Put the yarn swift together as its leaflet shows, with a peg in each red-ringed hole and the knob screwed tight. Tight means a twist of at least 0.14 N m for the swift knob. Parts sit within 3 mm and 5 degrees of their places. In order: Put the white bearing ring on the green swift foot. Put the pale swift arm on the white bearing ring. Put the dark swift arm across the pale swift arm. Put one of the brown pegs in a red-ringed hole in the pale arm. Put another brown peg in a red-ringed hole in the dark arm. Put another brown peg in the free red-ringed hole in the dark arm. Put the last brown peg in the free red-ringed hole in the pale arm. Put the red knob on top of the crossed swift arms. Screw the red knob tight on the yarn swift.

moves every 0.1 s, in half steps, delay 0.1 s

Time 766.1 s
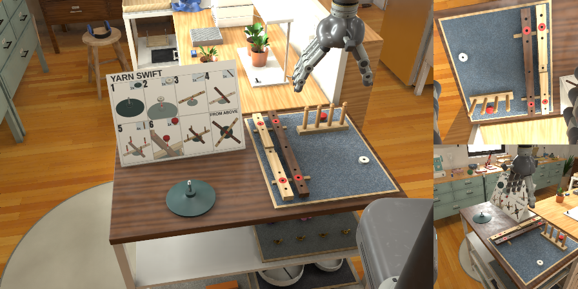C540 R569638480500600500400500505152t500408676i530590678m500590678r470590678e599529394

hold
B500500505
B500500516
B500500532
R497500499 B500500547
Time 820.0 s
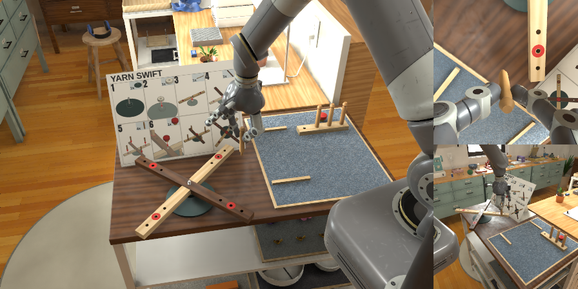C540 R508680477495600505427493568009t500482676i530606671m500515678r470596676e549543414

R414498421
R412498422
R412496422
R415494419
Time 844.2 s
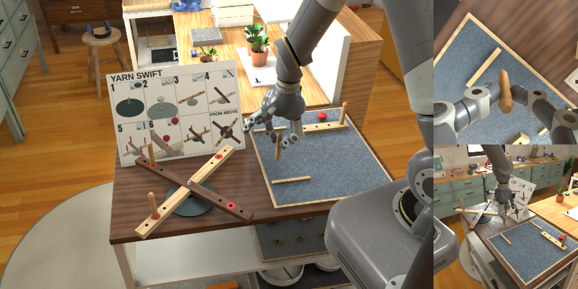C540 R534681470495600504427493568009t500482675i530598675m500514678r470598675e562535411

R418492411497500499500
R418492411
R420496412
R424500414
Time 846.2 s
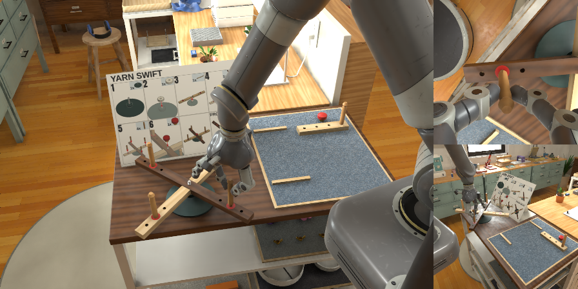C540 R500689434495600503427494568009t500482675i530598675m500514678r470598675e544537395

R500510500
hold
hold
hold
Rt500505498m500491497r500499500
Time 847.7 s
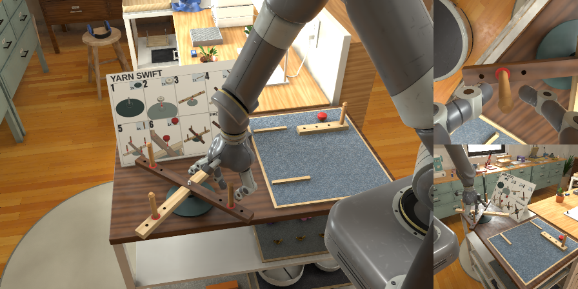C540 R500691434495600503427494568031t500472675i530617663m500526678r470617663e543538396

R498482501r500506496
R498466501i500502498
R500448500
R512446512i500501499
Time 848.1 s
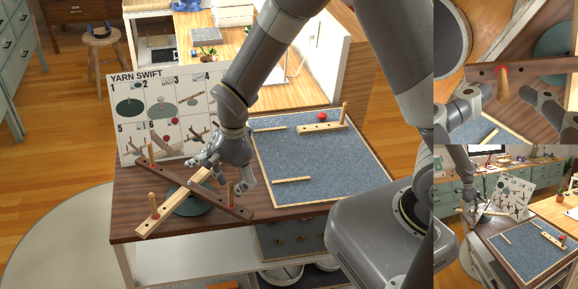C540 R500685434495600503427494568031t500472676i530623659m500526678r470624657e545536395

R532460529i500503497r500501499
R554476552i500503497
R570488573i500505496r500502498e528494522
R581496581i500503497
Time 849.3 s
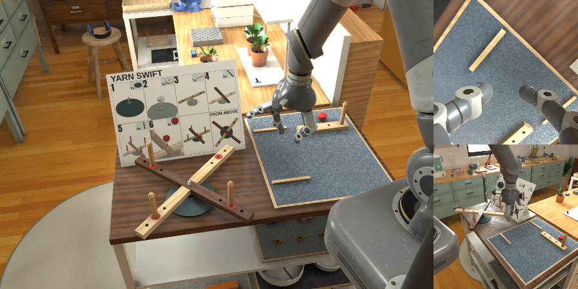C540 R546680481495600504427494568031t500472676i530625657m500526678r470622659e566535414

R585510586
R586508583
R588504582
R586504583503500501500e532532549
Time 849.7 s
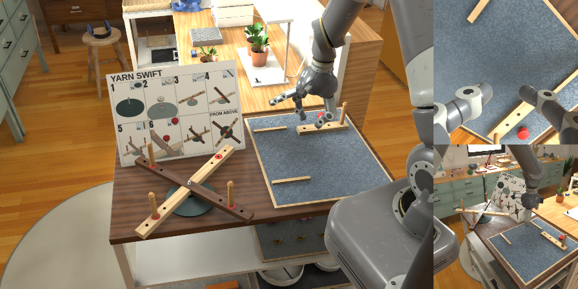C540 R566682499495600503427494568031t500472676i530625657m500526678r470622659e573541427

R583506585
R582508583
R587508580
R584508578
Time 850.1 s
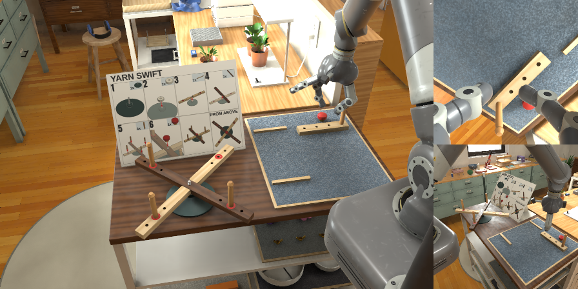C540 R584683518495600504427494568031t500472676i530625657m500526678r470622659e581550438

R573506574
R555504560
R536504538
R518502520
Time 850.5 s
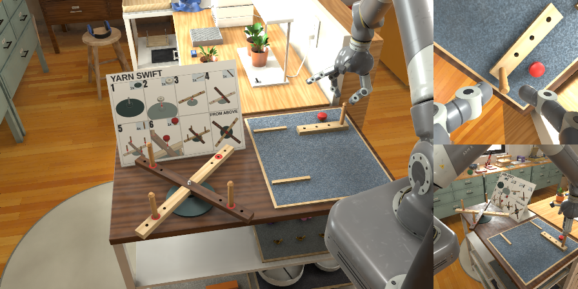C540 R599684533494600504427494568031t500472676i530625657m500526678r470622659e589560448

R506500508
hold
hold
hold
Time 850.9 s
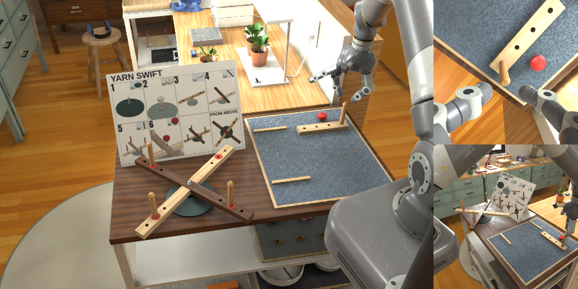C540 R601685535495600504427493568031t500472676i530625657m500526678r470622659e591562450

R498512501
R496530502
R496550502
R498558501
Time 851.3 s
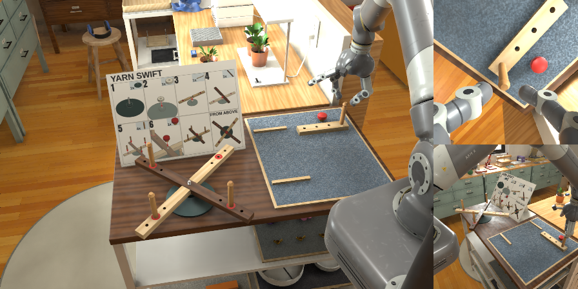C540 R600689535495600504427493568031t500472676i530625657m500526678r470622659e590564451

R498550501
R498532501
R497514499
hold
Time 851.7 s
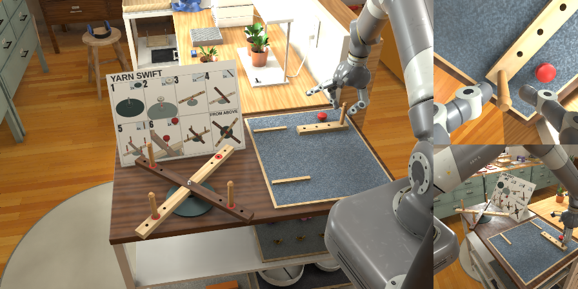C540 R600699535495600504427493568031t500472676i530625657m500526678r470622659e591570454

hold
hold
Rt500503500m500496500r500502498
Rt500504500m500495500
Rt500504500m500495500
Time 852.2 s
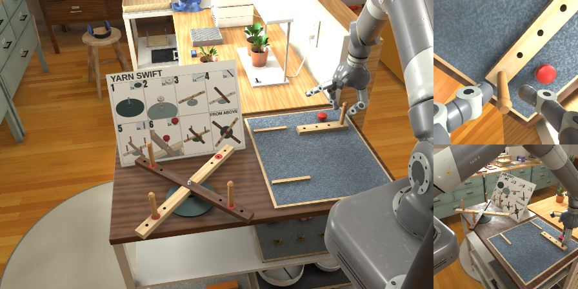C540 R600699535495600504427493568028t500473675i530625657m500524678r470622660e591570454

Rt500504500m500495500
Rt500504500m500495500
Rt500504501m500495500
Rt500504501m500495500
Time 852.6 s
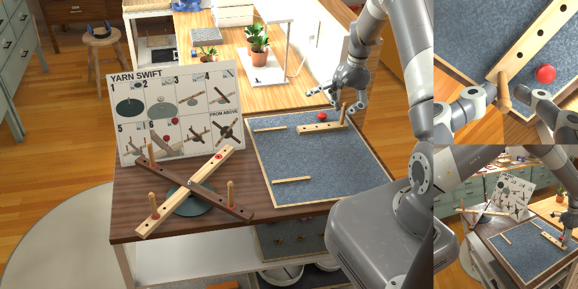C540 R600699535495600504427493568017t500477675i530625657m500518678r470621660e591570454

Rt500504500m500495500
Rt500506500m500495500
Rt500503499i500499501m500496498
Rt500507497i500495505m500489495r500500499
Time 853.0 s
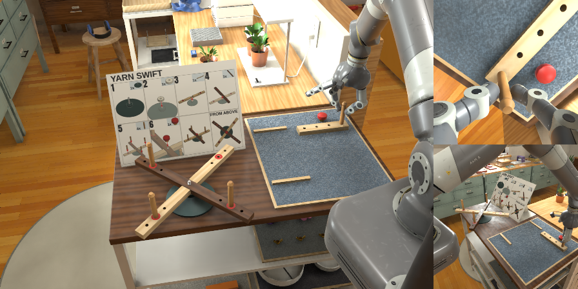C540 R600699535495600504427493568011t500481677i530625657m500515679r470621660e591570454

Rt500510495i500493506m500482492r500496503
R500498500t500511495i500493506m500482492r500493505
R501486502t500511495i500492506m500482492r500494504
R501472502t500511496i500492506r500497502
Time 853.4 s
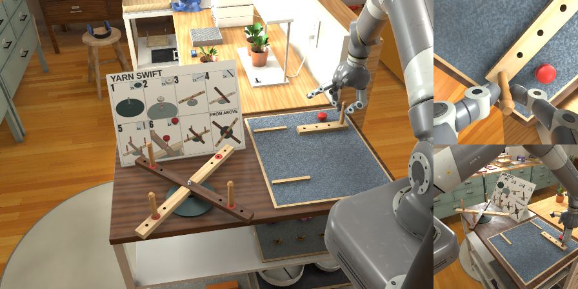C540 R600698535495600504427493568009t500482675i530618663m500514678r470611668e591570454

R500454500i500492506r500499500
R499440498i500492505
R499446498i500493504e491474482
R499464498
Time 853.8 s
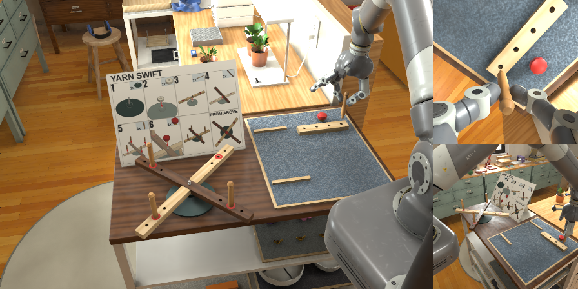C540 R600687535495600505427493568009t500482676i530607670m500514678r470603673e591565451

R500484500i500494503r500505497
Ri500494503
Ri500494503
R500500500i500495502
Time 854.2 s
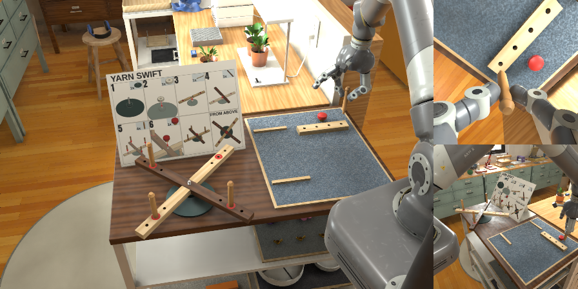C540 R600684535495600505427493568009t500482676i530600674m500514678r470606671e590562449

R497498499i500495502
R488498494
R472496487
R442496472
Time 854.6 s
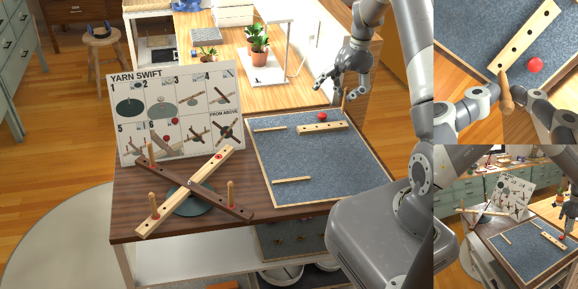C540 R598684534495600504427493568009t500482676i530595676m500514678r470607671e589562449

R418496459501498502500
R404494453
R398494449500496500500
R392496450
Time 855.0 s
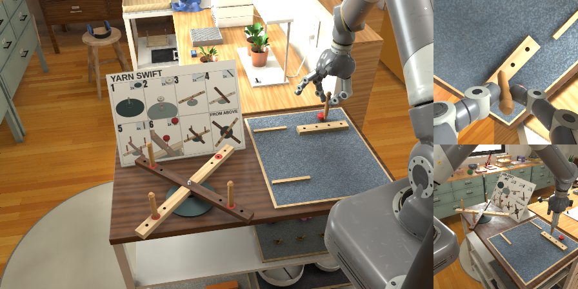C540 R580683525494600505426492567009t500482676i530595676m500514678r470607671e582556444

R386498448500498500500
R386496450500498500500
R386496450500496500500e442486466
R392496450
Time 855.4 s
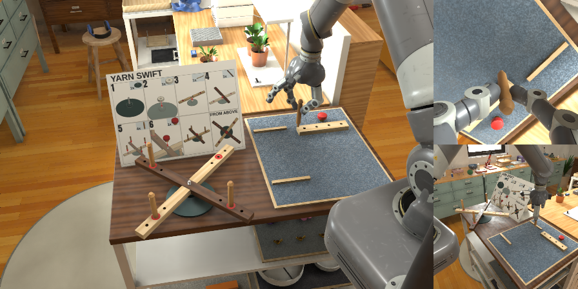C540 R554682514494600506425492565009t500482676i530595676m500514678r470607671e570550436

R394494449498498501500
R394494449498496501500
R390494451501496502500
R388492451
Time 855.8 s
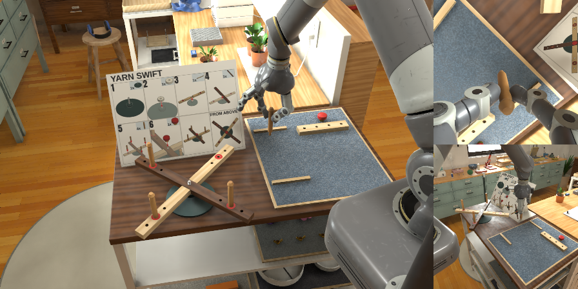C540 R530681502494600505423492563009t500482676i530595676m500514678r470607671e559548428

R387490450500498500500
R389494449500496500500
R394502449
R408508455501498502500
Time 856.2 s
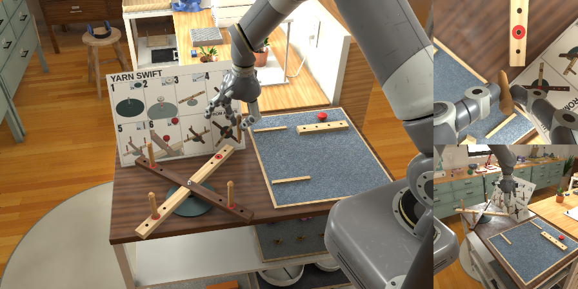C540 R505680491493600505422491562009t500482676i530595676m500514678r470607671e548548421

R428512466e459514480
R459516480501498502500e471514490
R483520493e487512502
R496514500e496506506
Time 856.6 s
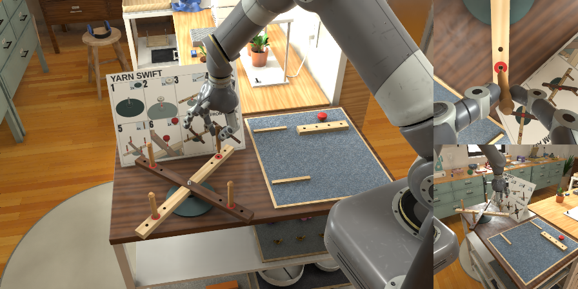C540 R492683484493600506421491561009t500482676i530595676m500514678r470607671e540551417

R501504502
hold
hold
R503502496
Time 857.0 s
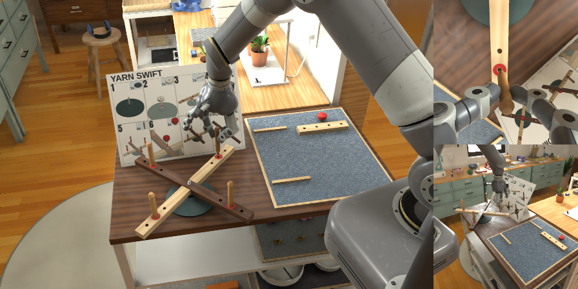C540 R491684484492600506421490561009t500482676i530595676m500514678r470607671e539552418

R504506494
R503508496
R502510499
R500514500
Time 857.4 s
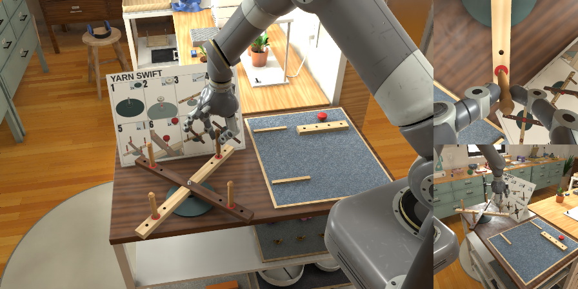C540 R492686484492600506421490561009t500482676i530595676m500514678r470607671e539552418

R500516500
R502518499
R502516499
R502510499
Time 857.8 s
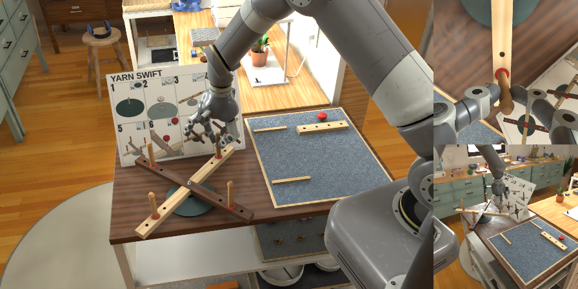C540 R492689484492600506421490561009t500482676i530595676m500514678r470607671e538554419

hold
R500500500
hold
Rt500508497m500486494
Rt500503499m500495498
Rt500499500m500501500
Rt500498500m500502500
Rt500497500m500503500
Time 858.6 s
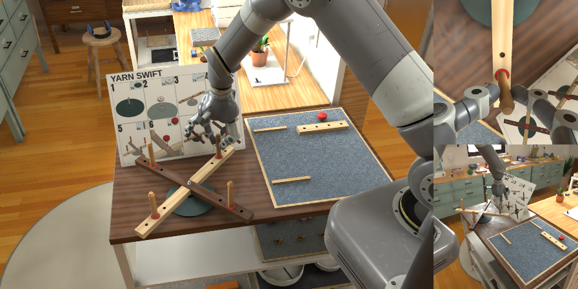C540 R492690484492600506421490561012t500481676i530595676m500516678r470607671e538554419

Rt500496500m500504500
Rt500488500i500514493m500513500r500508494
Rt500485500i500520489m500517500r500507495
Ri500522486m500513500r500513490
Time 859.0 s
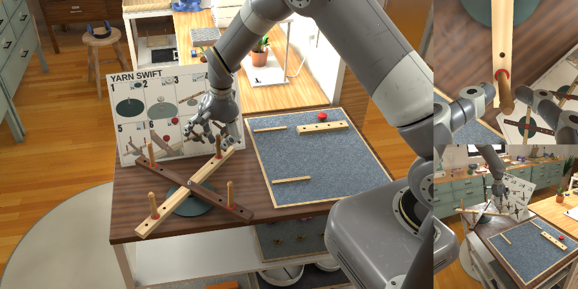C540 R492690484492600506421490561028t500473676i530603673m500524678r470610669e538554419

Ri500515489
Ri500510492r500506495
Ri500506495m500501500r500505495
R500498500r500505496
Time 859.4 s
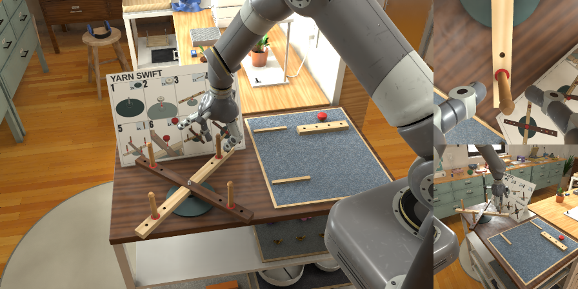C540 R492690484492600506421490561047t500464676i530622659m500534678r470620661e538554419

R498488501i500502498
R498474501
R500456500
R505446502
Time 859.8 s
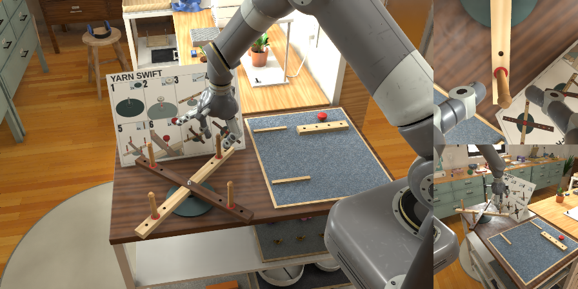C540 R492686484492600506421490561047t500463676i530624657m500534678r470625657e539553419

R528460509499496498500
R553482519499488498500
R581502530499482498500
R602514538497480499500
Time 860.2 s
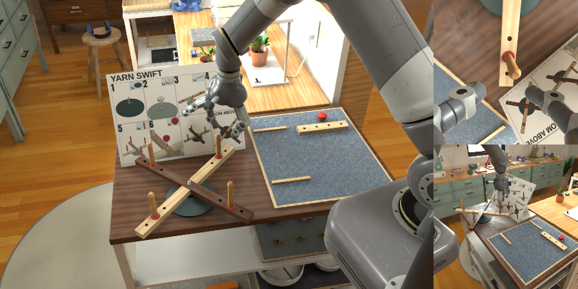C540 R500679487493600506417491556048t500463676i530625657m500534678r470625657e544548417

R609522543497478499500
R610524549499478498500
R606526551499478498500
R604526555499476498500
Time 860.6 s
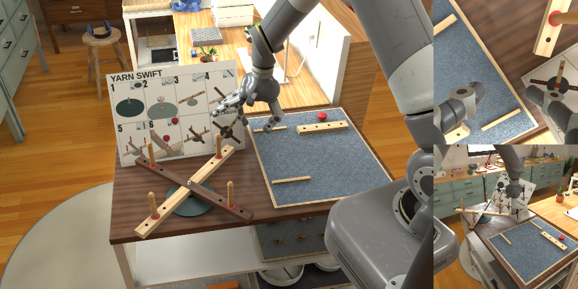C540 R524684497493600503409492541048t500463676i530625657m500534678r470625657e556547426

R603528562499476498500
R601528567499478498500e546532551
R599530573500478500500e546540551
R593528575500478500500e549546552
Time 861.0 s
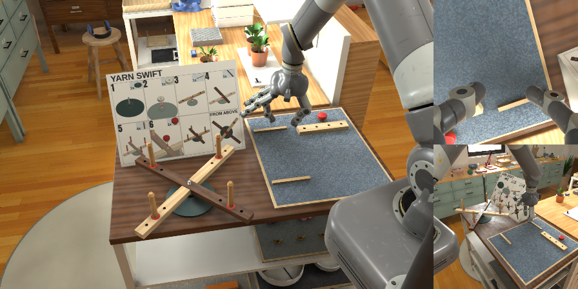C540 R547690511494600501403494523048t500463676i530625657m500534678r470625657e568553438

R590528577501478497500e549550552
R588526578501478497500e550554549
R588524578502478499500e549558547
R588522578502478499500
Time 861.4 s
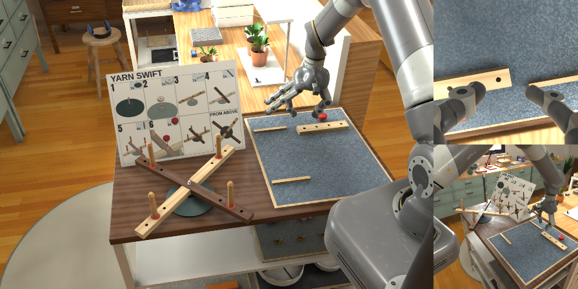C540 R567697528495600500400495505048t500463676i530625657m500534678r470625657e579565450

R579520573501478497500
R566518564501482497500
R547514546502488499500
R527510529502492499500
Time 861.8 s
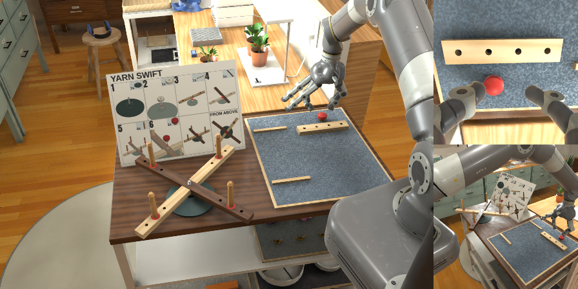C540 R584701543496600498401496490048t500463676i530625657m500534678r470625657e588579459

R510504513
hold
hold
R501510502
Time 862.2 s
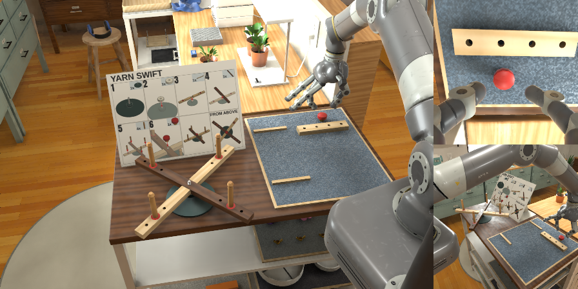C540 R586702546496600499401496487048t500463676i530625657m500534678r470625657e591584461

R499524503
R499538503
R499544503
R500540500
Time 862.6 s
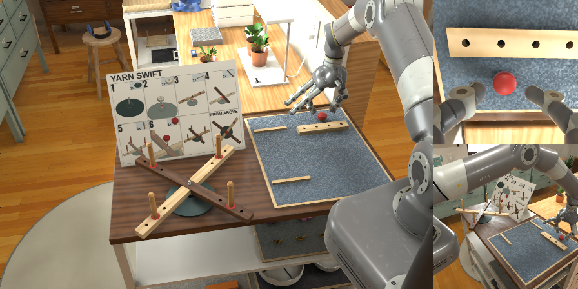C540 R586708547496600499401496488048t500463676i530625657m500534678r470625657e590588462

R500526500
R500510500
hold
hold
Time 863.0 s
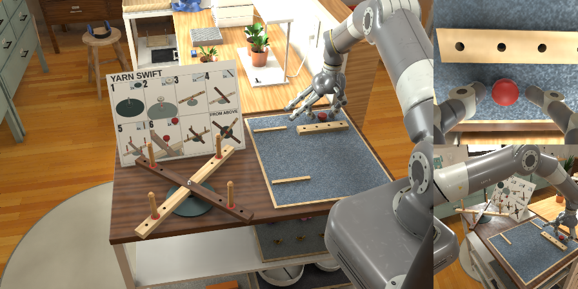C540 R586713547496600499401496488048t500463676i530625657m500534678r470625657e591592463

hold
Rt500508500m500491500
Rt500512500m500488500
Rt500512500m500488500
Rt500503500i500499501m500496499r500499501
Rt500505498i500495504m500490496r500496503
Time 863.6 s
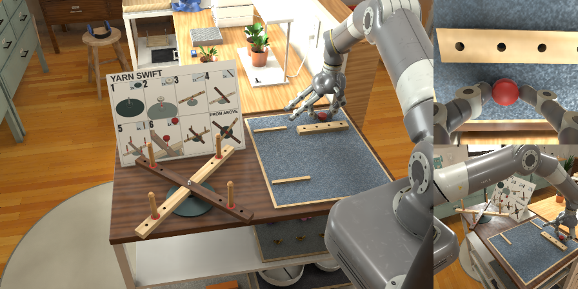C540 R586713547496600499401496488030t500472676i530625657m500525679r470625657e591592463

Rt500510496i500493506m500482493r500493506
Rt500513495i500492506m500480492r500493506
Rt500514495i500492506m500480493r500492506
R500494500t500513496i500492506r500492506
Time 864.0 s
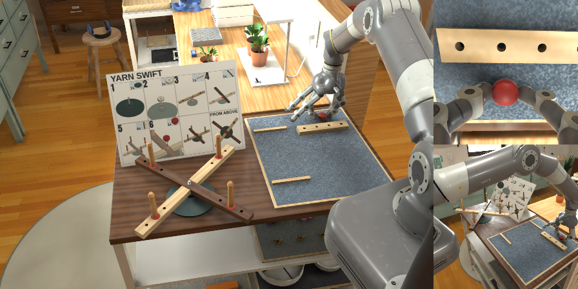C540 R586713547496600499401496488027t500473675i530618662m500523677r470619662e591592463

R500482500i500492505r500492506
R500462500i500492505r500492505
R499440503i500492505r500492505
R498438501i500492505
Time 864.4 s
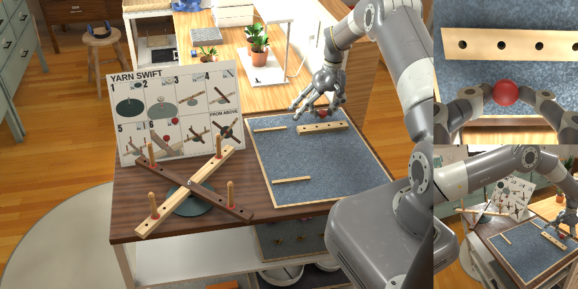C540 R586709547496600499401496488027t500473675i530608669m500524677r470609669e591589462

R497454499i500492504r500494503
R499474498i500492504
R500490500i500494503r500496502
Rr500495502
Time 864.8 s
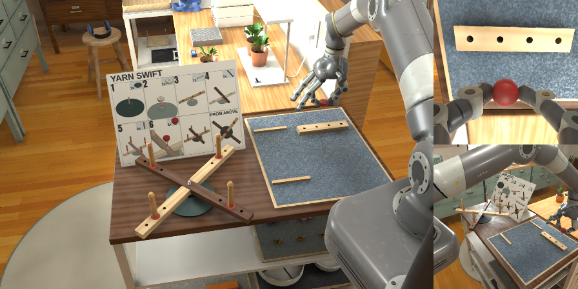C540 R586698547496600499401496488027t500473675i530598674m500524677r470601674e590582460

hold
hold
R492496488r500498501
R483492473
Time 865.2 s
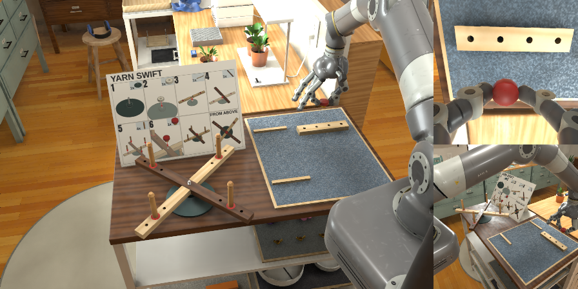C540 R586698547496600499401496488027t500473675i530595676m500524677r470596676e590582460

R465490450
R449492431
R436492417
R429492407
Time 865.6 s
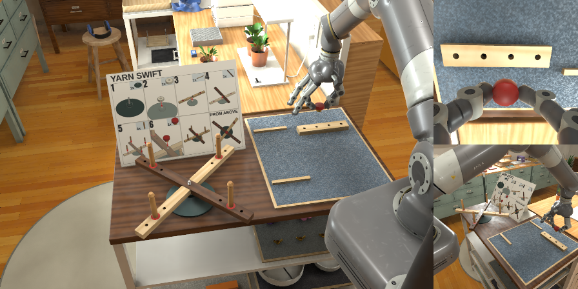C540 R578697537496600500401496488027t500473675i530595676m500524677r470595676e587572455

R425492403
R425494403e453446454
R428494404e454454455
R428494406
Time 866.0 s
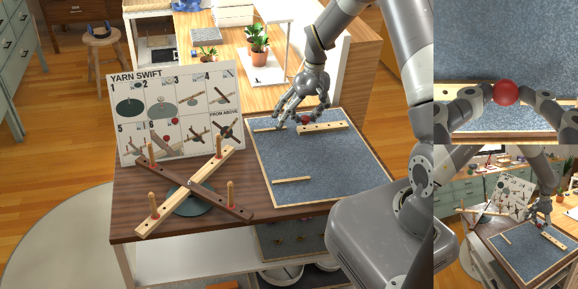C540 R562695515496600500401496488027t500473675i530595676m500523677r470595676e578558445

R427492406497496499500
R425492407497492499500
R420490412498486501500
R416490421500478500500
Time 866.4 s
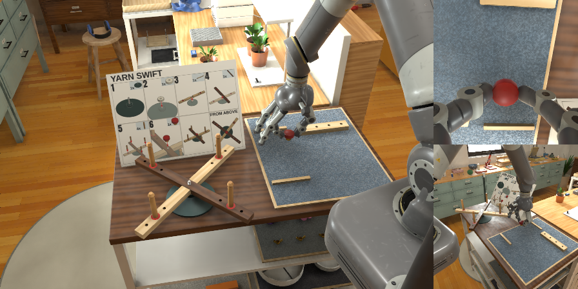C540 R545694494496600499401496485027t500473675i530595676m500523677r470595676e570549435

R413492429499468498500
R406496432497458499500
R400498439498448501500
R396496445498442501500
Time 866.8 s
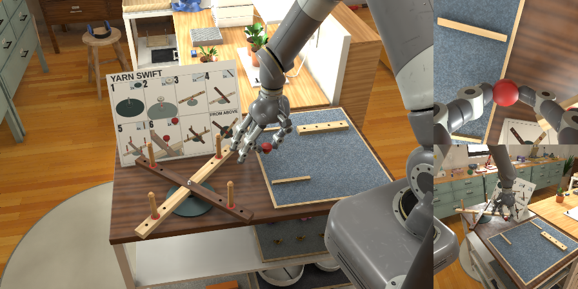C540 R526692477497600498408497462027t500473675i530595676m500523677r470595676e562545427

R398494449498436501500
R402492456500432500500e463512491
R404490462501430502500e462516494
R404492466501432502500
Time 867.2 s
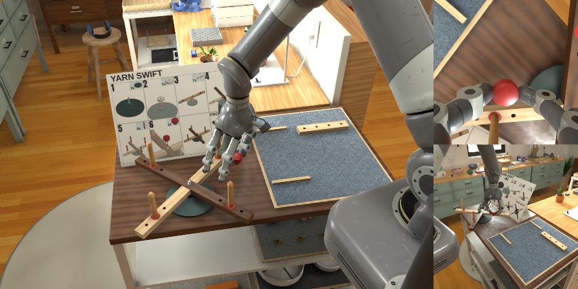C540 R503691466499600497437497422027t500473675i530595676m500523677r470595676e554548425

R403496469501432502500
R406500470500432500500
R416506472500440500500
R429512476501450502500
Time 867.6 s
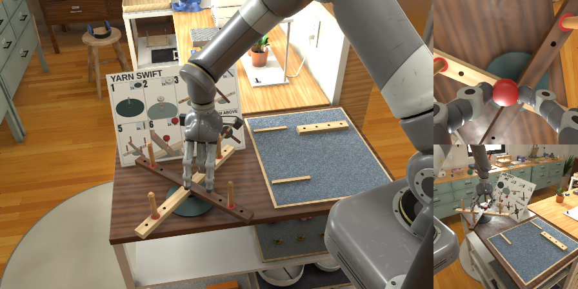C540 R482690459500600496486497401027t500473675i530595676m500523677r470595676e545554426

R457518485501468502500
R485520496501488502500
R497514499
hold
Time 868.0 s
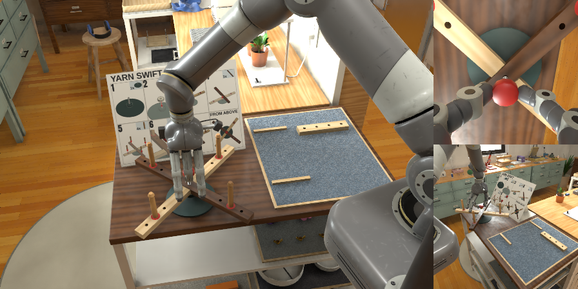C540 R471693455501600497512497401027t500473675i530595676m500523677r470595676e540560427

hold
R500498500500500500500
hold
hold
R501504497
